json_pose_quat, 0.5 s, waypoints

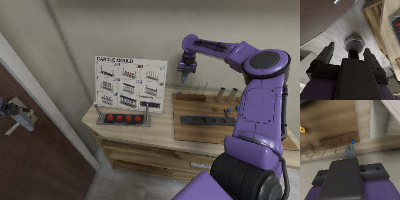R 518 -556 998, 0 0 -100, 69 73 0, 2. L 512 185 1106, 0 0 -100, 0 -100 0, 94. Base. Head -34 43. Camera 119 -47 1426, 60 -41 -69, -56 -83 0
{"right": {"position": [0.518, -0.556, 0.998], "rotation": [0.001, -0.369, -0.929, 0.000], "gripper": 0.002}, "left": {"position": [0.512, 0.185, 1.106], "rotation": [0.000, -1.000, 0.000, 0.000], "gripper": 0.094}, "base": [0.000, 0.000, 0.000], "head": [-0.595, 0.757]}

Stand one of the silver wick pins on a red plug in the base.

{"right": {"position": [0.513, -0.513, 1.090], "rotation": [-0.001, -0.425, -0.905, -0.001], "gripper": 0.000}, "left": {"position": [0.511, 0.186, 1.106]}}
